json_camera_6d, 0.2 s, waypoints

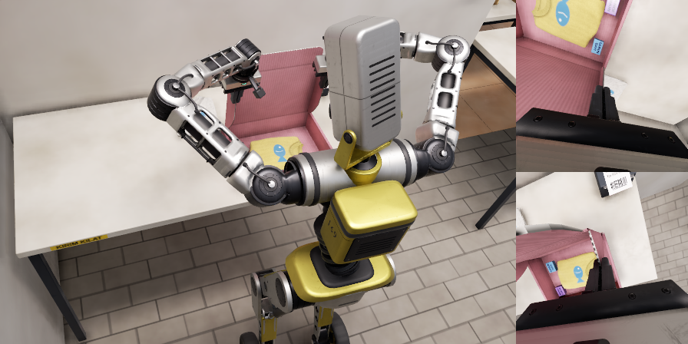R 215 -288 1481, -15 42 89, 97 -12 22, 2. L -69 -226 1395, -19 43 88, -90 28 -33, 2. Base. Camera 1196, 9 -63 -77
{"right": {"position": [0.215, -0.288, 1.481], "rotation": [-0.202, -0.898, 0.392, 0.968, -0.121, 0.222], "gripper": 0.002}, "left": {"position": [-0.069, -0.226, 1.395], "rotation": [0.385, 0.858, -0.340, -0.904, 0.276, -0.328], "gripper": 0.002}, "base": [0.000, 0.000, 0.000]}

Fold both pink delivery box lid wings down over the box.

{"right": {"position": [0.220, -0.269, 1.476], "rotation": [-0.174, -0.936, 0.305, 0.968, -0.105, 0.229], "gripper": 0.000}, "left": {"position": [-0.065, -0.206, 1.389], "rotation": [0.376, 0.891, -0.254, -0.901, 0.287, -0.324], "gripper": 0.000}, "base": [0.000, 0.000, 0.000]}
